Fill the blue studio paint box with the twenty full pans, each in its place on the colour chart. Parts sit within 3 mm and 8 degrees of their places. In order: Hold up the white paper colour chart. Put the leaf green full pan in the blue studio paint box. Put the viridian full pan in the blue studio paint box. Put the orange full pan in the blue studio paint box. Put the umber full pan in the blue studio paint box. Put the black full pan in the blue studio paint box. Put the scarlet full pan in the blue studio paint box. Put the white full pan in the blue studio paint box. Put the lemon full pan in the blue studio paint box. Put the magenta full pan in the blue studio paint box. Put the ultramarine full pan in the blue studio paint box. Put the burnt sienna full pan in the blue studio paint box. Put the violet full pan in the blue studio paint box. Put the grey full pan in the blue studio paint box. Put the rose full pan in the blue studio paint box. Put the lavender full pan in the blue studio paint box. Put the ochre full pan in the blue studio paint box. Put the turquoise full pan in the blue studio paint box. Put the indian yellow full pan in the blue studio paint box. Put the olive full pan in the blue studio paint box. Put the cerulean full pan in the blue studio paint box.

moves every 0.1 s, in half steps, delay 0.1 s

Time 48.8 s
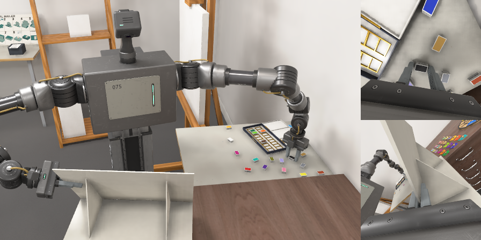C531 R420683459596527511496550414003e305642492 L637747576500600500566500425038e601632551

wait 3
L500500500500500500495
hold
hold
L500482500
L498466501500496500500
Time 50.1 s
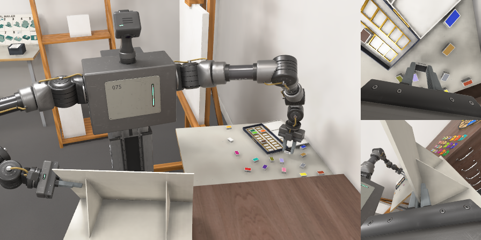C531 R420683459596527511496550413003e305642492 L630739583501600496587497452029e602621557

L460490538492440500500
L458496538492440498500
L457500540494440498500
L459502542494440498500
L461504541495442496500
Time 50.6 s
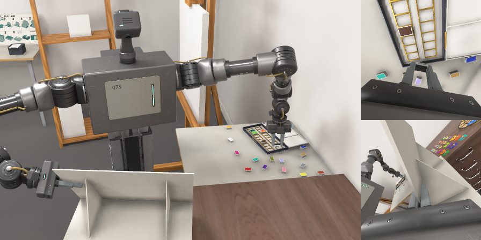C531 R419683459596527511496550414003e305642492 L620738592506599492600494501029e603617565

L467506534495452496500
L474506526497464497500
L485510515499480498500
L493514504
L498510501
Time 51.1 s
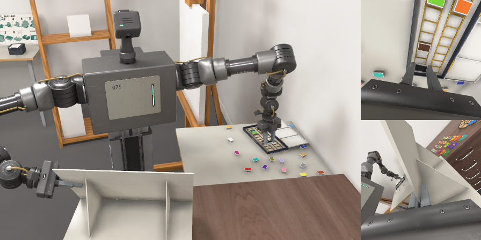C531 R419683459596527511496550414003e305642492 L613740599511599491594492534029e604618573

L499504502500500500500
hold
hold
L502514499502498501500
L502526501
